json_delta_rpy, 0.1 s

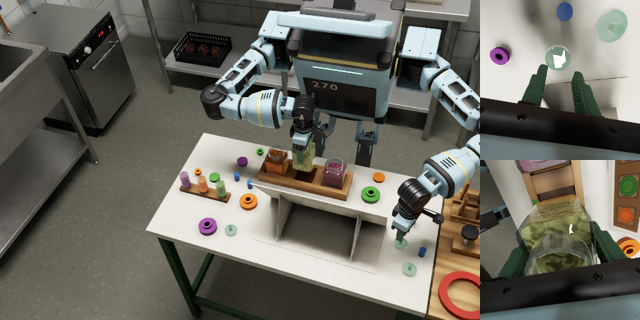R 341 -63 160, 0 0 -100, 100 0 0, 74. L 519 320 76, 0 0 -100, 94 -34 0, 34. Base. Camera 1428 274 1410, -59 -32 -74, -37 92 -11

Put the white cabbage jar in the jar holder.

{"right": {"position": {"x": 0.4, "y": 0.4, "z": -11.4}, "grip": 0.58}}
